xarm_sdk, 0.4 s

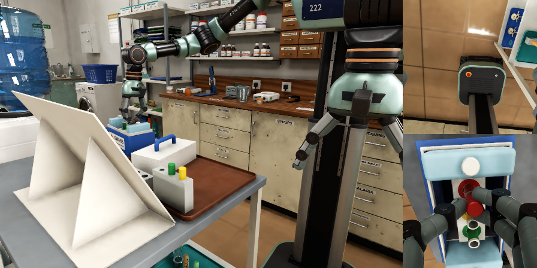R 421 -610 981, 8 -1 -100, 98 -19 8, 3, tips 0 -10 144, 12 11 146, -12 10 146. L 617 132 1038, 0 0 -100, 0 -100 0, 126, tips 0 75 145, 12 -74 147, -12 -74 147. Base. Camera 1034 164 1201, -77 -57 -28, -60 80 0
right.set_servo_cartesian([421.4, -610.2, 980.5, 175.3, -0.1, 78.9])
right.set_gripper_position(23)
right.move_thumb(0.0, -10.4, 144.3)
right.move_index(11.5, 10.5, 145.8)
right.move_middle(-11.5, 9.6, 145.9)
left.set_servo_cartesian([617.1, 132.1, 1037.8, -180.0, 0.1, 0.0])
left.set_gripper_position(850)
left.move_thumb(0.0, 75.1, 145.4)
left.move_index(11.5, -74.1, 146.5)
left.move_middle(-11.5, -74.1, 146.5)
base.move(0.0, 0.0, 0.0)

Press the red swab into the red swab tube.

right.set_servo_cartesian([420.7, -611.1, 994.0, 175.7, -0.3, 78.8])
right.set_gripper_position(0)
right.move_thumb(0.0, 1.9, 138.6)
right.move_index(11.5, 0.1, 141.8)
right.move_middle(-11.5, 0.2, 142.0)
left.set_servo_cartesian([618.6, 130.3, 1037.6, -179.9, 0.2, 0.0])
base.move(0.0, 0.2, 0.0)
